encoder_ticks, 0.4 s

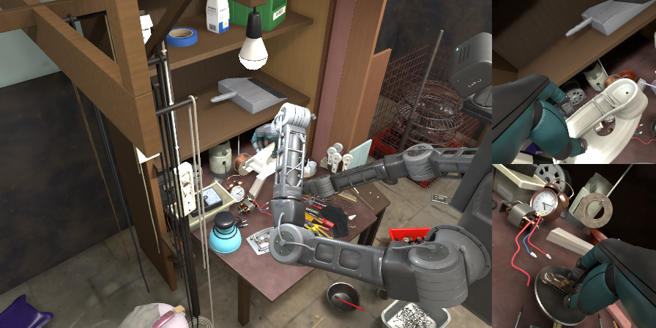R joints 60 8 -103 42 -163 26 -96, 705 -65 524, 22 3 -98, 97 14 22, 5, tips 15 37 124, 24 58 126, 6 57 124, -10 43 56. L joints 62 20 -41 89 31 -96 38, 656 120 914, 0 0 -100, -100 0 0, 23, tips 15 -26 124, 21 -63 125, 4 -65 125, -13 -68 121. Torso joints 180. Base. Camera -44 819 1699, 58 -49 -65, -64 -77 1
2734,2141,874,2523,189,2345,954,5,15,37,124,24,58,126,6,57,124,-10,43,56,2754,2272,1584,3057,2397,958,2478,23,15,-26,124,21,-63,125,4,-65,125,-13,-68,121,180,0,0,2048

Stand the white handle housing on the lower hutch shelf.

2731,2139,874,2518,185,2343,956,18,15,29,124,24,64,125,6,64,124,-10,42,58,2754,2272,1584,3058,2397,956,2478,8,15,-42,120,21,-57,124,4,-59,123,-12,-66,121,180,0,0,2048
